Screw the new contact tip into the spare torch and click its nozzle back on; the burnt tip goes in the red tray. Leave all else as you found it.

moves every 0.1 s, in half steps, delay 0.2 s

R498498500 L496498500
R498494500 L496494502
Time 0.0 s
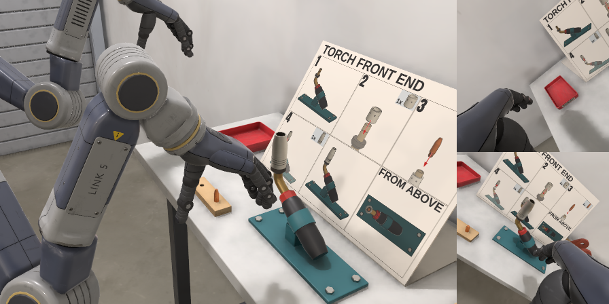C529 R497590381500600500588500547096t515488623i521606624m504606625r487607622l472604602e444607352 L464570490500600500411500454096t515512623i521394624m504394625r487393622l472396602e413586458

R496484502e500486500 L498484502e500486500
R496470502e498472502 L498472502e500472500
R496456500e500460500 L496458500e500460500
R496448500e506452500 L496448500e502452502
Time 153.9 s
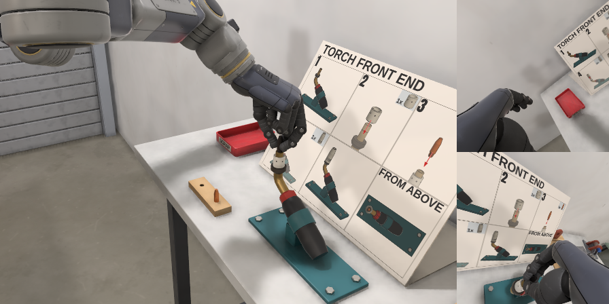C529 R521584418509600498598491485000t516539624i523551624m506555625r490543556l478541551e460515353 L464537490500600500411500454096t515512623i521394624m504394625r487393622l472396602e414553457

R498496498502464500500
R498496498500464500500
R500498498500464500500
R500498498500464500500e484502478
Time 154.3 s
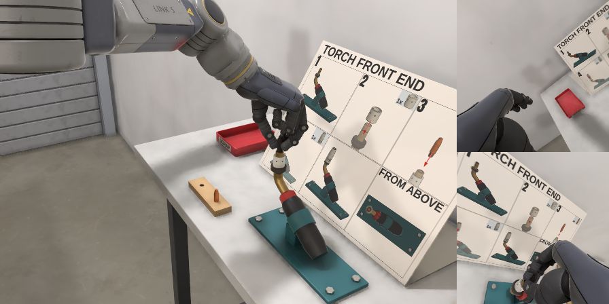C529 R521584418509600501599491513000t516539624i523551624m506556625r490543556l478541551e456518344 L464537490500600500411500454096t515512623i521394624m504394625r487393622l472396602e414553457

R500496498500464500500t496511496
R500496498502464500500
R500496498502464500500
R500496498500466500500e492512488
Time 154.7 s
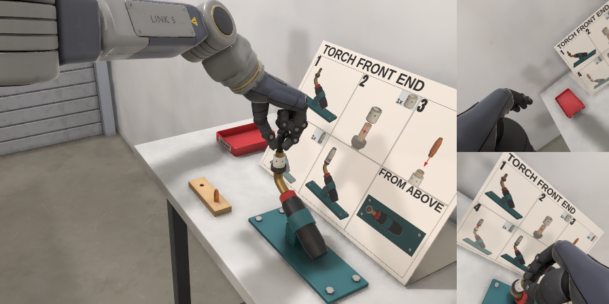C529 R521584418508600503591492540000t516539624i523552624m506556625r490543556l478541551e453518340 L464537490500600500411500454096t515512623i521394624m504394625r487393622l472396602e414553457

R502496498500466500500
R502496498500464500500
R500496498500464500500
R502496498502464500500
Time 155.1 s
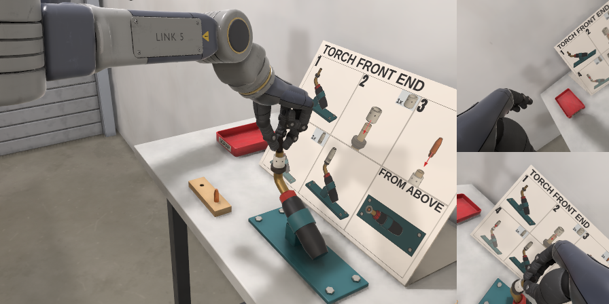C529 R521584418507600505578492562000t516539624i523551624m506556625r490543556l478541551e451522337 L464537490500600500411500454096t515512623i521394624m504394625r487393622l472396602e413553457

R502496498502464500500t495511495i500498499m500493496e506536506
R502496498500464500500
R502496500500464500500
R502496500502464500500
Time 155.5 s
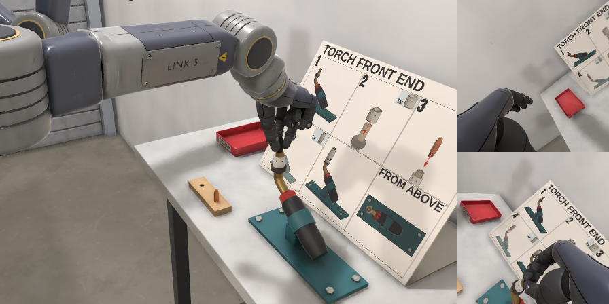C529 R521584418505600507560492579000t516539624i523552624m506556625r490543556l478541551e451530336 L464537490500600500411500454096t515512623i521394624m504394625r487393622l472396602e414553457

R502496500502464500500
R502496502500462500500
R502496502500462500500e522508532
R502496502500464500500
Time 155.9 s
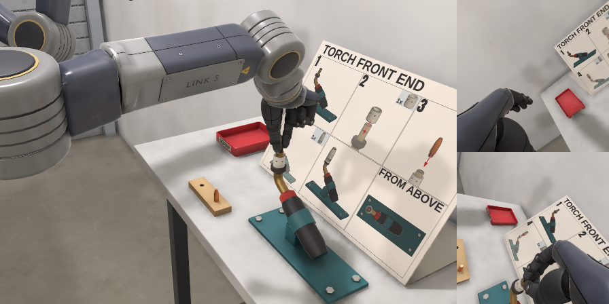C529 R521584417503600508533491594000t516539623i524551624m507556625r490543556l478541551e453537339 L464537490500600500411500454096t515512623i521394624m504394625r487393622l472396602e414553457

R502496502500464500500
R504494502500464500500
R504494502500464500500
R502496502500464502500
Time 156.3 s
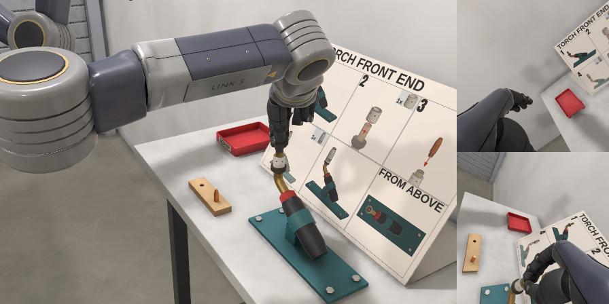C529 R521584417501600508506492600000t515539623i524552624m507556625r490543556l478541551e457538346 L464537490500600500411500454096t515512623i521394624m504394625r487393622l472396602e414553457

R500496504500466502500t505510497i498494498m499494498
R500496504500472500500
R498496504502478500500
Rt505510497
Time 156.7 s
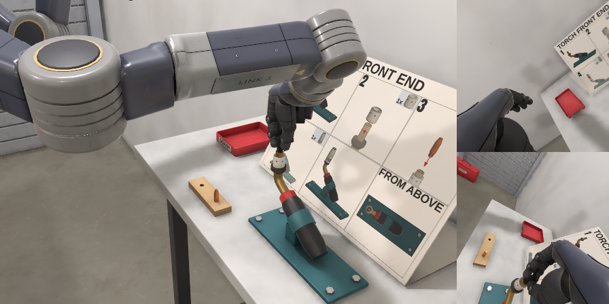C529 R522584417498600508482492598000t510542622i524554625m507555624r490543556l478541551e462538355 L464537490500600500411500454096t515512623i521394624m504394625r487393622l472396602e414553457

R496496506500496500500
hold
hold
Rt503507498i498494498m500498499
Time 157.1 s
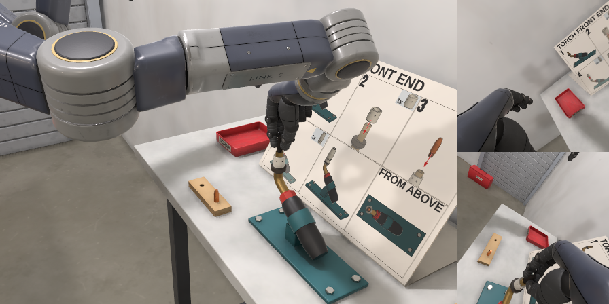C529 R522584417498600508469492595000t512541623i525555626m506552624r490543556l478541551e464537359 L464537490500600500411500454096t515512623i521394624m504394625r487393622l472396602e414553457

Rt501503499i499498499m500500499
Rt500499500i500501500m500501500
Rt500498500i500502500m500502500
Rt500497500i500503500m500504500
Rt500496500i500504500m500505501
Rt502490500i499509499m500510501r500498504l500500503
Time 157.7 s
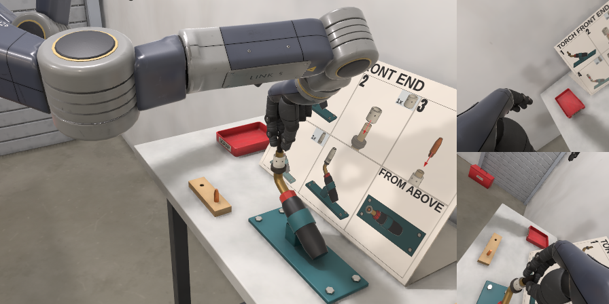C529 R522584417498600508469492595001t512539623i525557626m506553624r490543556l478541551e464537360 L464537490500600500411500454096t515512623i521394624m504394625r487393622l472396602e414553457

R496498500t503490501i499507500r500499504l500499503
Rt503494501m500506501r500498507l501498506
Rm500503501
Rr500500504l500500503
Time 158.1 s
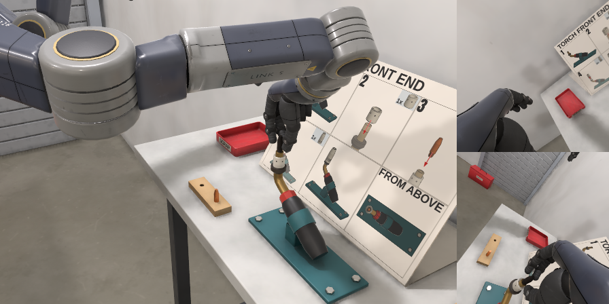C529 R522584417498600508469491595018t513531623i524565625m506562625r490541559l478541553e464537360 L464537490500600500411500454096t515512623i521394624m504394625r487393622l472396602e414553457

Rr500500502l500500502
R496498502500502500500t500499500r500500502l500500502e502492502
R496500500500508500500
R496498498500516500500r500500501
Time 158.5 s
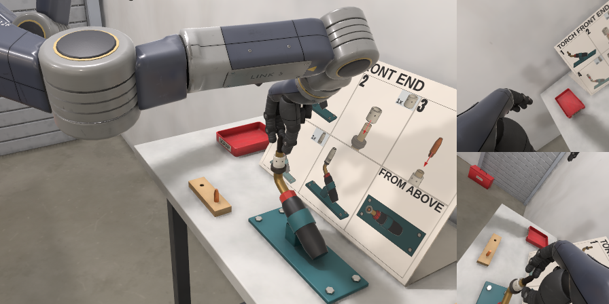C529 R522584417498600508469491595022t515529624i524566626m506565625r490541564l478540558e464537360 L464537490500600500411500454096t515512623i521394624m504394625r487393622l472396602e414553457

R496498500500526500500
R494498500500532500500
R494500500500536500500
R494498500500536500500
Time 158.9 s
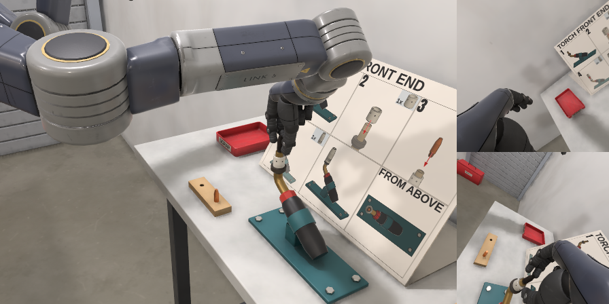C529 R522584417498600508481492598023t515528624i524566626m506565626r490541565l478539559e462537355 L464537490500600500411500454096t515512623i521394624m504394625r487393622l472396602e414553457

R494498502500536500500e480498466
R496498502500536498500
R496496502502536498500
R496496502502536500500
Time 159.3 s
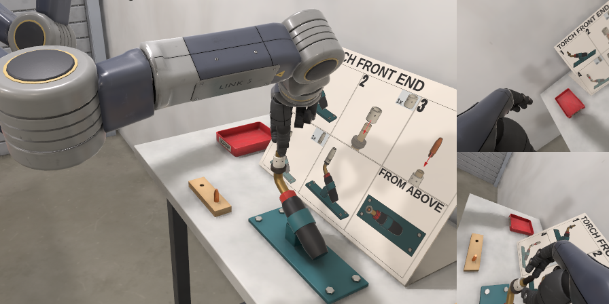C529 R522584417500600508508492599023t515528624i524566626m506565626r490541566l478539559e457538346 L464537490500600500411500454096t515512623i521394624m504394625r487393622l472396602e414553457

R496498502500536500500e488480480
R496498502498536500500
R496498502500536500500
R496498500500536498500
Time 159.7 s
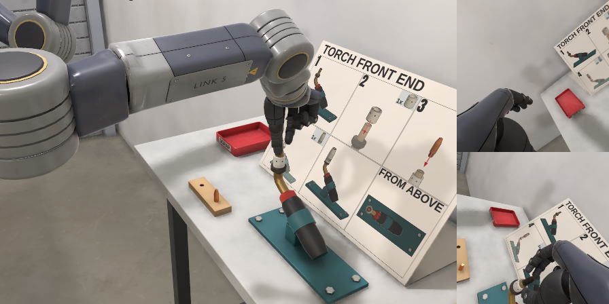C529 R522584417503600508535491593023t515528624i524566626m506565626r490541566l478539559e453536339 L464537490500600500411500454096t515512623i521394624m504394625r487393622l472396602e414553457

R494498500500536498500
R494498500500536500500e496456496
R496498502500536500500
R498498504500536500500
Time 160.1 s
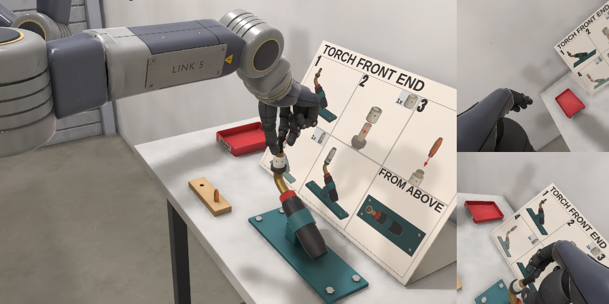C529 R521584417505600507559491580023t515528624i524566626m506565626r490541566l478539559e451529336 L464537490500600500411500454096t515512623i521394624m504394625r487393622l472396602e414553457

R496498504500536500500
R496498504500538500500
R496498504500538500500
R496498502500536500500
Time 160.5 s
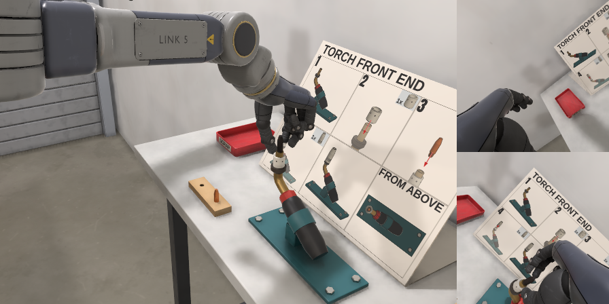C529 R521584417507600505576492564023t515528624i524566626m506565626r490541566l478539559e451519337 L464537490500600500411500454096t515512623i521394624m504394625r487393622l472396602e414553457

R496498504500536500500e514510514
R496498504500538500500
R496500504500538500500
R498498502500536498500
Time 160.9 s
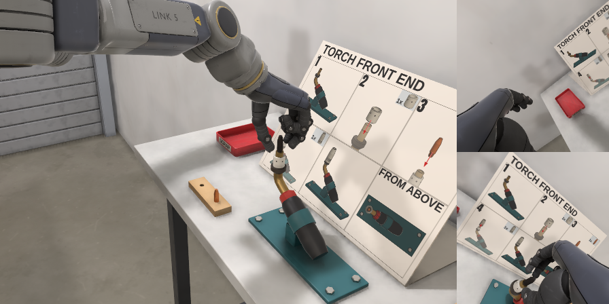C529 R521584418508600503592492537023t515528624i524566626m506565626r490541566l478539559e453516341 L464537490500600500411500454096t515512623i521394624m504394625r487393622l472396602e414553457

R496498502500536498500e518496528
R496498502500536500500
R496498502500536500500
R498500504500536500500
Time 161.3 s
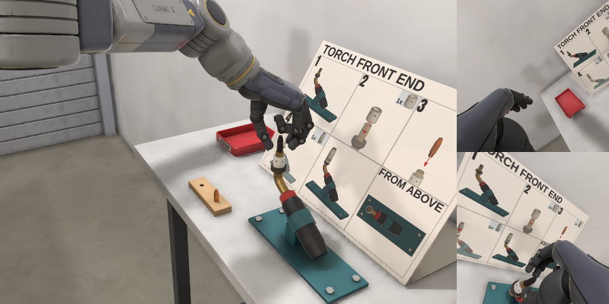C529 R521584418509600501599491510023t515528624i524566626m506565626r490541566l478539559e457516346 L464537490500600500411500454096t515512623i521394624m504394625r487393622l472396602e414553457

R498500504500536500500e522500540
R498498502500536500500
R498496502500536500500
R496498502498536500500
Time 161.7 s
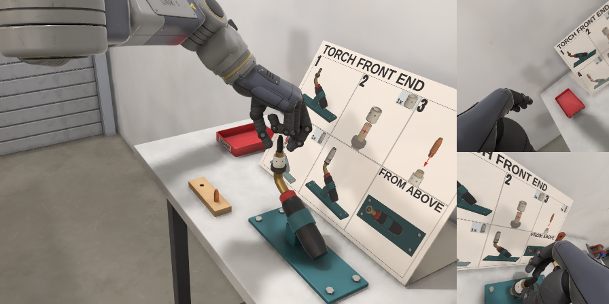C529 R521584418509600499599491486023t515528624i524566626m506565626r490541566l478539559e461516353 L464537490500600500411500454096t515512623i521394624m504394625r487393622l472396602e414553457

R498498502498536500500
R498498502500536500500e516504542
R498498502500536500500
R498498500500536500500
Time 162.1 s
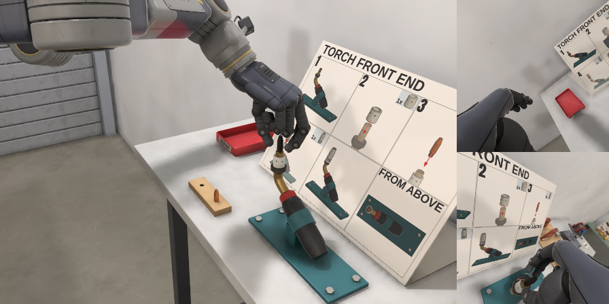C529 R521584418508600496590491457023t515528624i524566626m506565626r490541566l478539559e464518361 L464537490500600500411500454096t515512623i521394624m504394625r487393622l472396602e414553457

R496500502500536500500e512506542
R496500502498536500500e510498546
R498498502498536500500
R500498500500536500500
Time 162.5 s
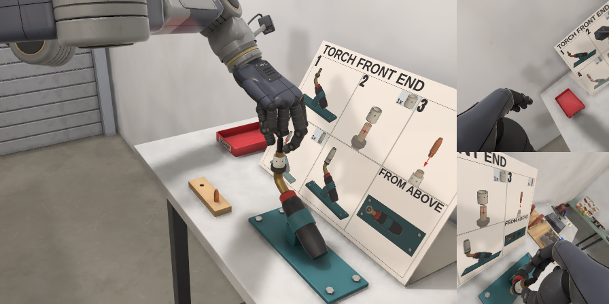C529 R521584419507600495574491433023t515528624i524566626m506565626r490541566l478539559e467518369 L464537490500600500411500454096t515512623i521394624m504394625r487393622l472396602e414553457

R498498500500536500500
R498498500500534500500e506508540
R498498502500528500500
R498498500500520500500
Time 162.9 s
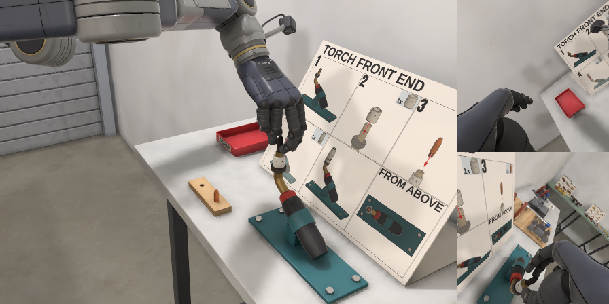C529 R522584418505600493553491416023t515528624i524566626m506565626r490541566l478539559e469520378 L464537490500600500411500454096t515512623i521394624m504394625r487393622l472396602e414553457

R496500500500510500500
hold
hold
hold
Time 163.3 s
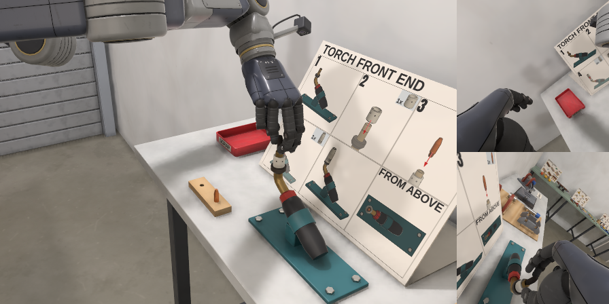C529 R522585419503600492539492408023t515528624i524566626m506565626r490541566l479539559e469521382 L464537490500600500411500454096t515512623i521394624m504394625r487393622l472396602e414553457

hold
Rt500504501i500494500m500495500
R496496500
Rt500505500i500493500m500494500
Rt500507500i500493500m500494500
Ri500493500m500494500
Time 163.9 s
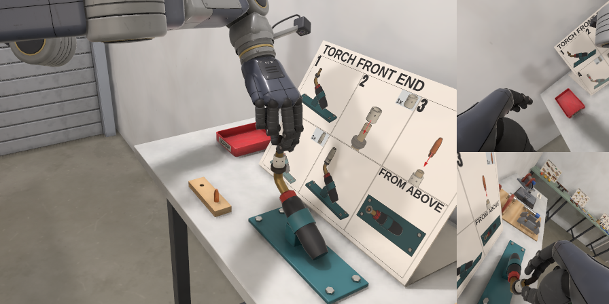C529 R522584418503600492539491408015t515531625i524561626m506561626r490541566l478539559e469521382 L464537490500600500411500454096t515512623i521394624m504394625r487393622l472396602e414553457

Rt500506500i500493500m500494500
Rt500506499i500494499m500499499
Rt500504498i499497498m500497498
R496498500500494500500t501508497i499497498m500495497r500500499l500500499
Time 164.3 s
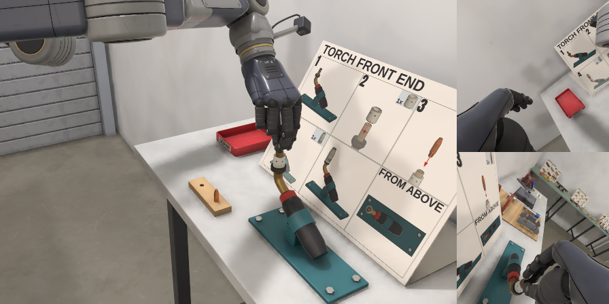C529 R522584418503600492539491408003t515536625i524553626m506556627r490541566l478539559e469521382 L464537490500600500411500454096t515512623i521394624m504394625r487393622l472396602e414553457

R496498500500484500500t501511496i499497498m500493497r500500497l501500497
R494496500500474498500
R494496500500468498500r500500497
R496496500500464500500r500500497l501500498
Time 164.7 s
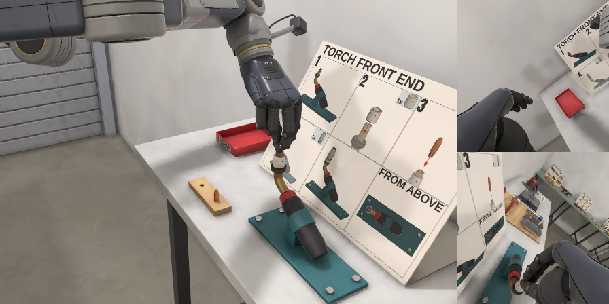C529 R521584418504600492544491411000t515538624i524551625m506556626r490541564l479539558e469521380 L464537490500600500411500454096t515512623i521394624m504394625r487393622l472396602e414553457

R496496500500464500500l500500498e492482468
R496496500500464500500
R496496500500464500500t499509497i499498499r500500497l500500498
R496496500500464500500
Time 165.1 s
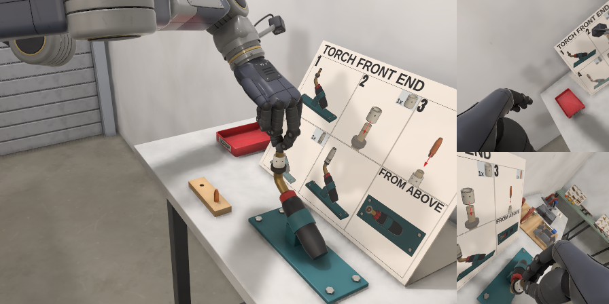C529 R521584418506600494568491428000t516538624i524551625m507555625r490540561l479539555e468518373 L464537490500600500411500454096t515512623i521394624m504394625r487393622l472396602e414553457

R496496500500464500500t498509497r500501497l500501498
R496496500500464498500
R496496500500464498500e486488466
R496496500500464500500r500501499l500501499
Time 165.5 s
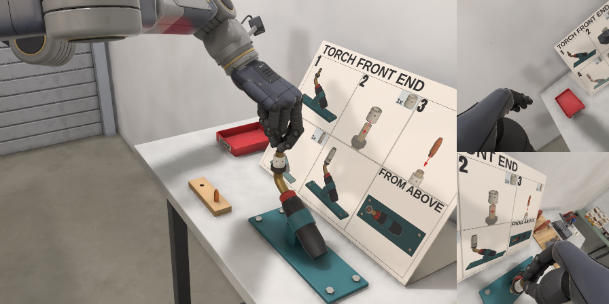C529 R521584418507600495586491449000t516538624i524551625m506555625r490541558l479540553e465516365 L464537490500600500411500454096t515512623i521394624m504394625r487393622l472396602e414553457

R496496498500464500500
R496496498500464500500l500501499
R496496500500464500500t498509497r499501499
R498496500500464500500t498511496i499497499m499493497
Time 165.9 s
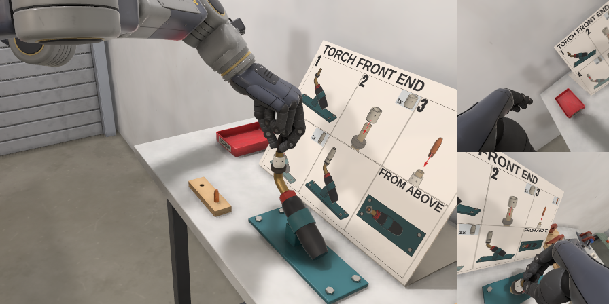C529 R521584418509600498596491475000t516538624i524551625m506555625r490542557l478541552e462514356 L464537490500600500411500454096t515512623i521394624m504394625r487393622l472396602e414553457

R498496498500464500500t497509497i499498500m499494497
R498496498502464500500e482522464
R498496498502464500500t497511496i499497499
R498498498500464500500t498512496m500494497
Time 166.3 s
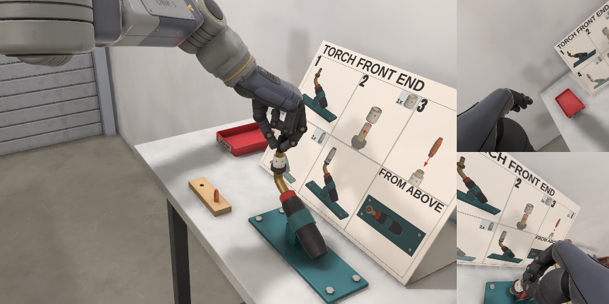C529 R521584418509600500600491502000t516538624i524551625m506555625r490543556l478542551e458515349 L464537490500600500411500454096t515512623i521394624m504394625r487393622l472396602e414553457

R500498498500464500500t498514495i499496498m500493496
R500496498500464500500
R498496498500464500500
R500496498500464500500e488504484
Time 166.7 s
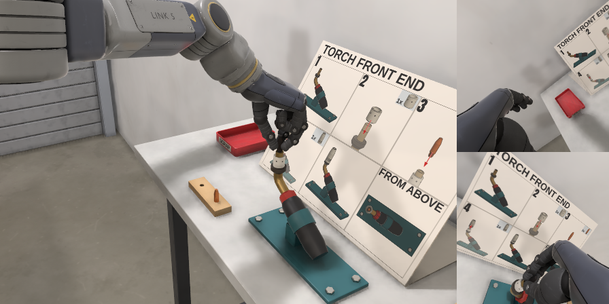C529 R521584418508600502595492530000t516539624i523551625m506554625r490543556l478542551e454518342 L464537490500600500411500454096t515512623i521394624m504394625r487393622l472396602e414553457

R500496498502464500500
R500496498502466498500
R500496498500466498500
R500496498500464500500
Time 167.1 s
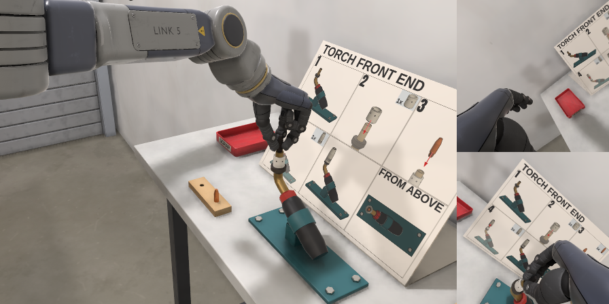C529 R521584418507600504585492552000t516539624i524551625m506554625r490543556l478542551e451520338 L464537490500600500411500454096t515512623i521394624m504394625r487393622l472396602e414553457

R502496498500464500500t497513495e502532500
R502496498500464500500
R500496498500464500500
R500494498500464500500
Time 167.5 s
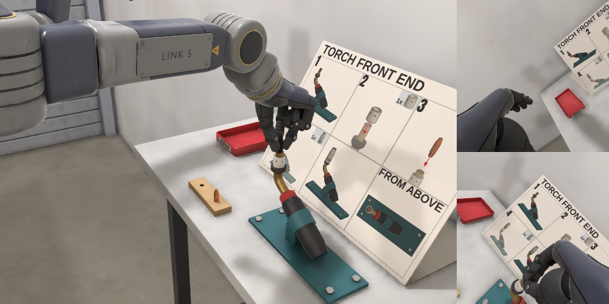C529 R521584417506600506566492575000t516539624i524551625m506555625r490543556l478542551e450526336 L464537490500600500411500454096t515512623i521394624m504394625r487393622l472396602e414553457

R502494498500464500500
R502494500500464500500e516526522
R500494500502464500500t496513495
R500494502502462500500
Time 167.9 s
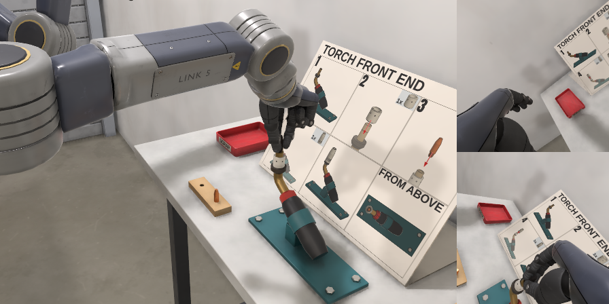C529 R521584417504600507543492590000t516539624i524551625m506555625r490543556l478542551e451534337 L464537490500600500411500454096t515512623i521394624m504394625r487393622l472396602e414553457

R502496502500464502500e522510532
R500496502500464502500
R500496502500464500500
R500496502500464500500
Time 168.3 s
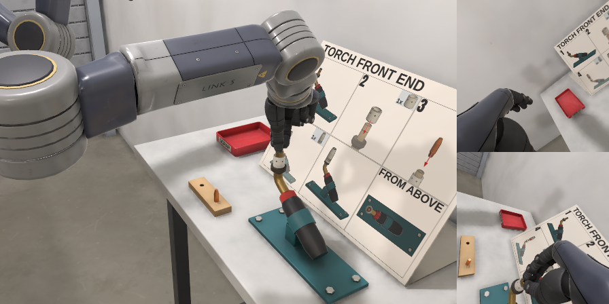C529 R521584417501600508517492598000t516539624i524551625m506555625r490543556l478542551e455538342 L464537490500600500411500454096t515512623i521394624m504394625r487393622l472396602e413553457

R500494502500464500500e528492544
R502496502500462500500t495512495
R502496502500464500500
R500494502500472500500
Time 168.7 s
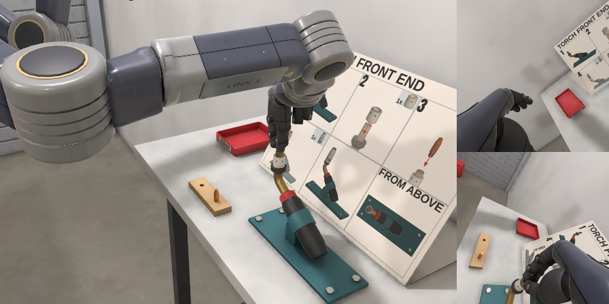C529 R521584417499600508489492599000t515540624i524552625m506555625r490543556l478542551e460538350 L464537490500600500411500454096t515512623i521394624m504394625r487393622l472396602e414553457

R500494502500480500500
R500496504500488502500t499510496m500492496
R498496504t505511496i498493497m500493497
hold
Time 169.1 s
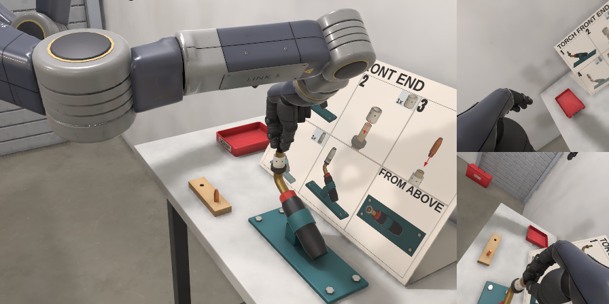C529 R522584417498600508470491595000t510542623i524553625m506554625r490543556l478542551e464537358 L464537490500600500411500454096t515512623i521394624m504394625r487393622l472396602e414553457

hold
Rt505508497i498494498m500496498
Rt505499499i499501499m500503499r500499502l501499503
Rt504490502i499508500m500510501r500498507l501497505
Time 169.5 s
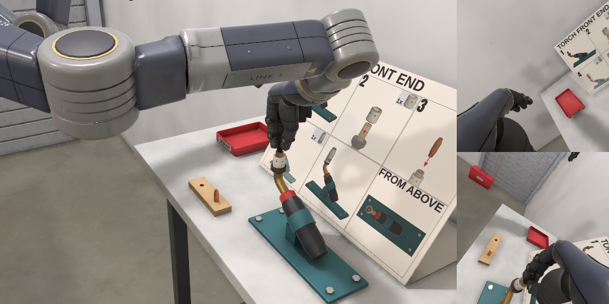C529 R522584417497600508469491595000t511542623i525553625m506553625r490543556l478542551e464537360 L464537490500600500411500454096t515512623i521394624m504394625r487393622l472396602e414553457

Rt503487502i500511500m500512501r500498509l500498504
Rt501487502i500510500m500511502l500499503
Rt500493501i499506500m500505501r500500504l500500502
Rt500498500i499502500m500501500
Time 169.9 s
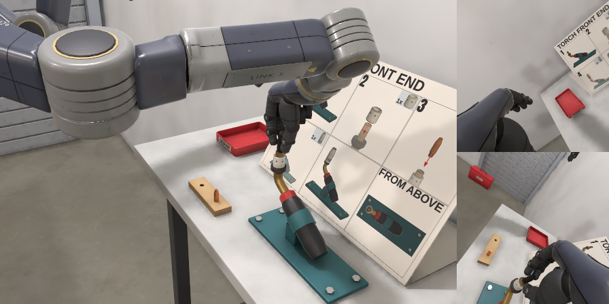C529 R522584417497600508469491595016t515532624i525562625m506563625r490540564l478539556e464537360 L464537490500600500411500454096t515512623i521394624m504394625r487393622l472396602e414553457

Rl501500502
hold
Rl501500502
R496498500500504500500
R496498502500512500500l500500501
R496498500500522498500
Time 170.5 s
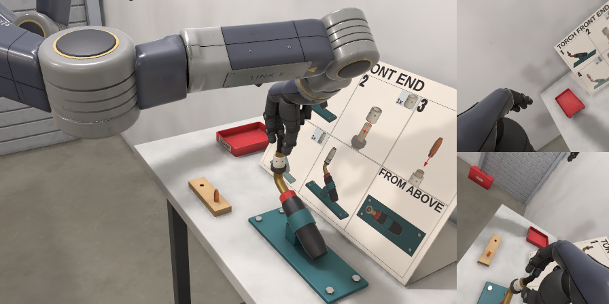C529 R522584417497600508469491595023t515528624i524566625m506566625r490540566l479539559e464537360 L464537490500600500411500454096t515512623i521394624m504394625r487393622l472396602e414553457

R494496500500530498500e482502460
R494496500500534500500
R494498500500536500500
R494500500500536500500
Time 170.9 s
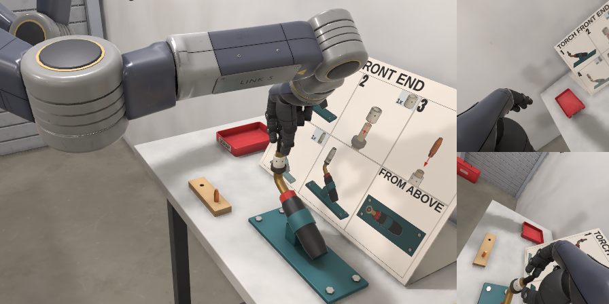C529 R522584417499600508484491598023t515528624i524566625m506566625r490540566l479539560e461538353 L464537490500600500411500454096t515512623i521394624m504394625r487393622l472396602e414553457

R496498502500536500500e480496468
R496498504500536500500
R494496502500536498500
R494496500500536498500
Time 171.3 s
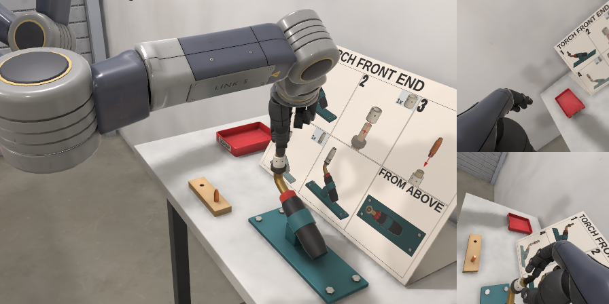C529 R521584417501600508512492599023t515528624i524566625m506566625r490540566l479539560e457538345 L464537490500600500411500454096t515512623i521394624m504394625r487393622l472396602e414553457

R496498500500536500500e486482480
R496500502500536500500
R496500502500536500500
R496500504500536500500
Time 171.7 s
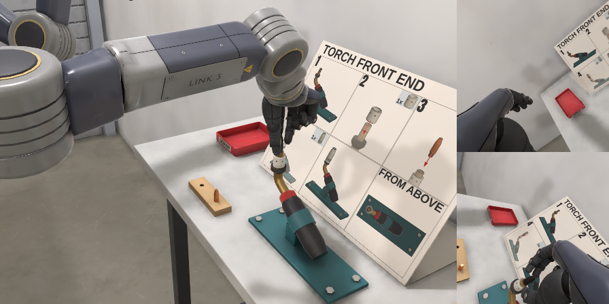C529 R521584417503600508535492593023t515528624i524566625m506566625r490540566l479539560e452535339 L464537490500600500411500454096t515512623i521394624m504394625r487393622l472396602e414553457

R496498502500536498500e496460494
R496496502500536498500
R496498502500536500500
R496500504502536500500e506450514
